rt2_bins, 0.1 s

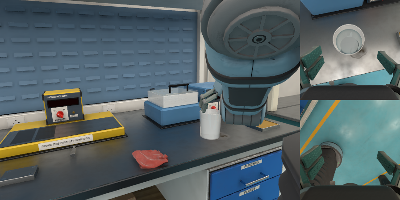R 521 -388 161, 0 0 -100, 0 -100 0, 120. L 614 268 139, 47 31 -83, 54 -84 0, 120. Camera -171 233 339, 90 37 -21, 37 -93 -4

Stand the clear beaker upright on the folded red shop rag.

0 128 128 128 128 128 128 0 133 132 120 128 128 128 0
